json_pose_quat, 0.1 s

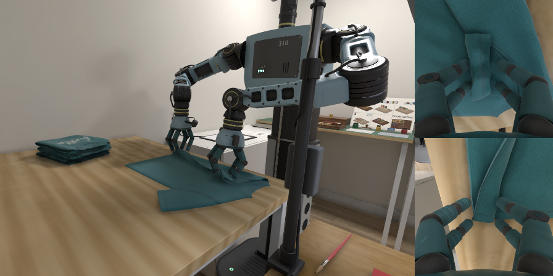R 362 -255 875, 3 0 -100, 100 6 3, 35, tips 18 -26 131, 19 26 131, -19 25 131, -19 -25 131. L 409 39 869, 10 -5 -99, -87 48 -11, 36, tips 18 26 131, 19 -26 131, -19 -26 131, -19 26 131. Base. Camera 914 481 1114, -68 -71 -21, -73 69 4
{"right": {"position": [0.362, -0.255, 0.875], "rotation": [0.011, 0.684, 0.729, 0.008], "gripper": 0.035, "thumb": [0.018, -0.026, 0.131], "index": [0.019, 0.026, 0.131], "middle": [-0.019, 0.025, 0.131], "ring": [-0.019, -0.025, 0.131]}, "left": {"position": [0.409, 0.039, 0.869], "rotation": [0.030, -0.509, 0.859, -0.048], "gripper": 0.036, "thumb": [0.018, 0.026, 0.131], "index": [0.019, -0.026, 0.131], "middle": [-0.019, -0.026, 0.131], "ring": [-0.019, 0.026, 0.131]}, "base": [0.000, 0.000, 0.000]}

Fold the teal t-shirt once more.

{"right": {"position": [0.368, -0.255, 0.876], "rotation": [0.047, 0.682, 0.728, 0.048]}, "left": {"position": [0.415, 0.035, 0.870], "rotation": [0.052, -0.507, 0.856, -0.088], "gripper": 0.035, "thumb": [0.019, 0.026, 0.131]}}
